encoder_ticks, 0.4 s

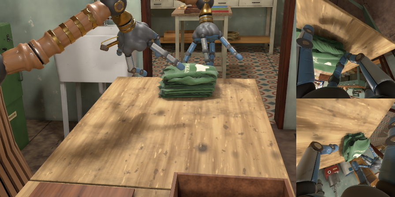R joints -2 -1 -26 118 15 -83 -19, 557 97 170, 36 48 -80, 53 60 60, 70, tips 0 -45 179, 146 0 157, 0 45 179, -146 0 157. L joints 44 63 -88 45 96 -69 -120, 803 372 88, 5 -44 -90, 43 82 -38, 0, tips 0 10 180, 126 0 172, 0 -9 182, -133 0 169. Torso joints 514. Camera 611 -1205 500, -5 94 -34, 100 4 -3
2023,2040,1754,3392,2217,1100,1830,70,0,-45,179,146,0,157,0,45,179,-146,0,157,2547,2759,1043,2564,3145,1260,683,0,0,10,180,126,0,172,0,-9,182,-133,0,169,514

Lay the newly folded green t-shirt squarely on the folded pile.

2023,2040,1754,3392,2217,1100,1830,70,0,-45,179,146,0,157,0,44,179,-146,0,158,2554,2773,1026,2580,3160,1262,693,9,0,16,179,146,0,157,0,-16,178,-144,0,159,514
